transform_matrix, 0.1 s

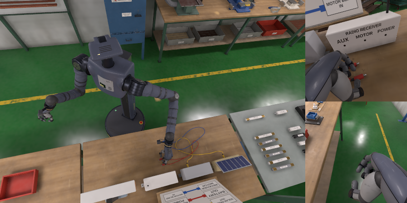R 502 -308 174, 35 26 -90, 34 -93 -14, 11, tips 17 29 106, 18 66 108, 6 44 74, -10 40 66, -22 39 60. L 337 587 16, 36 -24 -90, -69 -72 -8, 12, tips 17 -28 106, 17 -66 108, 6 -44 74, -10 -40 66, -22 -39 59. Base. Camera 584 508 1310, -47 -14 -87, -43 90 8
right matrix: 0.872 0.337 0.354 0.502 0.252 -0.931 0.264 -0.308 0.418 -0.141 -0.897 0.174; gripper: 0.011; thumb: 0.017 0.029 0.106; index: 0.018 0.066 0.108; middle: 0.006 0.044 0.074; ring: -0.010 0.040 0.066; little: -0.022 0.039 0.060
left matrix: 0.631 -0.689 0.356 0.337 -0.651 -0.720 -0.240 0.587 0.421 -0.081 -0.903 0.016; gripper: 0.012; thumb: 0.017 -0.028 0.106; index: 0.017 -0.066 0.108; middle: 0.006 -0.044 0.074; ring: -0.010 -0.040 0.066; little: -0.022 -0.039 0.059
base: 0.000 0.000 0.000

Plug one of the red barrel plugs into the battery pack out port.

right matrix: 0.873 0.337 0.354 0.502 0.252 -0.931 0.264 -0.308 0.418 -0.141 -0.897 0.174; thumb: 0.017 0.028 0.106; middle: 0.006 0.043 0.074; little: -0.021 0.039 0.059
left matrix: 0.620 -0.700 0.354 0.337 -0.662 -0.709 -0.244 0.584 0.422 -0.083 -0.903 0.000; gripper: 0.011; thumb: 0.017 -0.027 0.106; little: -0.021 -0.039 0.059
